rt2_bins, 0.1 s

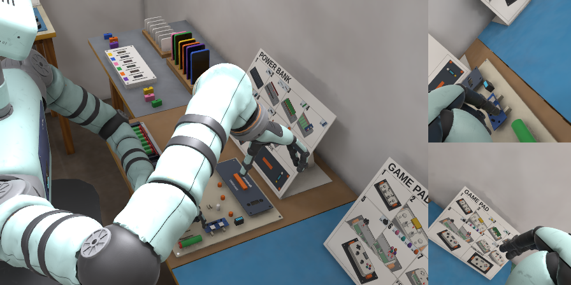R 478 -225 488, 0 0 -100, 100 0 0, 81, tips 13 -10 103, 18 89 104, 3 89 105. L 385 39 50, -1 1 -100, -98 -21 0, 51, tips 13 4 105, 13 -83 105, 5 -36 62. Base. Camera 217 -818 1064, 20 75 -63, 97 -24 2

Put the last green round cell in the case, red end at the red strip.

0 128 128 128 128 128 128 0 128 128 128 128 128 128 128 128 128 128 128 128 128 128 128 96 128 128 128 128 128 128 128 128 128 128 128 128
